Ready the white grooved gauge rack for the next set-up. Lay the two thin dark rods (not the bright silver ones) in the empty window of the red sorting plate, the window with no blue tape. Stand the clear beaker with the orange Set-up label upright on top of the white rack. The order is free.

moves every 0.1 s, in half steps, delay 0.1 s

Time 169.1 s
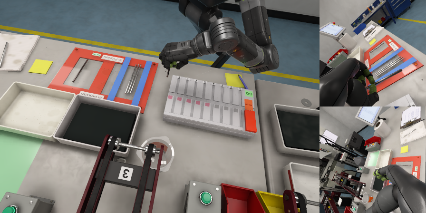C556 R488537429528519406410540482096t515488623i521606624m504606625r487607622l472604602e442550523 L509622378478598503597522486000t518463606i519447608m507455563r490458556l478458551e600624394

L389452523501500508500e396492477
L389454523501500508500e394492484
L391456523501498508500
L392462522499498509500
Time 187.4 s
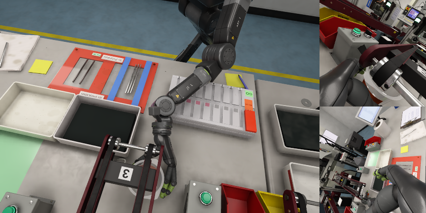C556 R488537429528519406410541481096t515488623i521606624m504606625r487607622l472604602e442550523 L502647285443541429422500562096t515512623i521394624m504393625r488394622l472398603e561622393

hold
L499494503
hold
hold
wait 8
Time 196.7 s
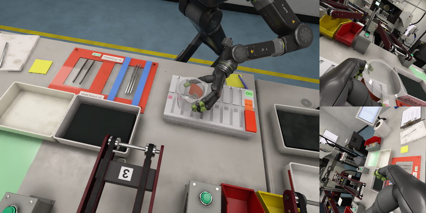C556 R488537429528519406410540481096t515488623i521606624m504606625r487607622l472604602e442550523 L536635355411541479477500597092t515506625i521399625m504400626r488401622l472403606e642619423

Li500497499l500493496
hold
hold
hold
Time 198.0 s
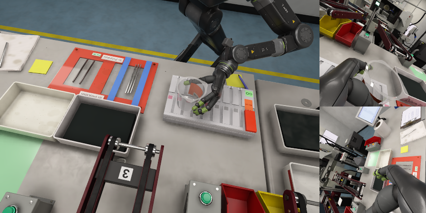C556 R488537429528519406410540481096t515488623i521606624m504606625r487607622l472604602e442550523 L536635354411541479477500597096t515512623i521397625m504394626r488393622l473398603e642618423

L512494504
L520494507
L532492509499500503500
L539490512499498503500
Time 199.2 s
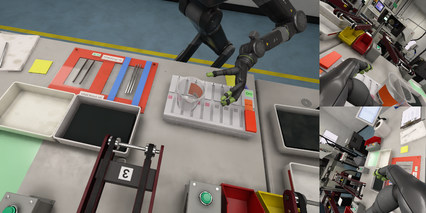C556 R488537429528519406410540481096t515488623i521606624m504606625r487607622l472604602e442550523 L559629362409524468467500594096t515512623i521397625m504394626r488393622l473398603e650621454

hold
hold
hold
hold
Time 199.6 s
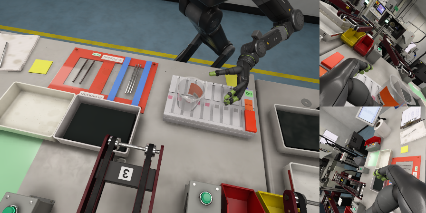C556 R488537429528519406410540481096t515488623i521606624m504606625r487607622l472604602e442550523 L560628362409522466465500594096t515512623i521397625m504394626r488393622l473398603e650622457

hold
hold
hold
hold
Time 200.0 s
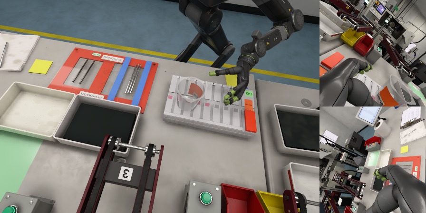C556 R488537429528519406410540481096t515488623i521606624m504606625r487607622l472604602e442550523 L560628363409522466465500594096t515512623i521397625m504394626r488393622l473398603e650622457

hold
hold
hold
hold
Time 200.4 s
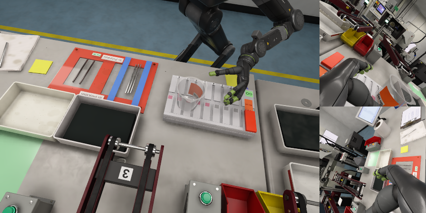C556 R488537429528519406410540481096t515488623i521606624m504606625r487607622l472604602e442550523 L560628362409522466465500594096t515512623i521397625m504394626r488393622l473398603e650622457

done
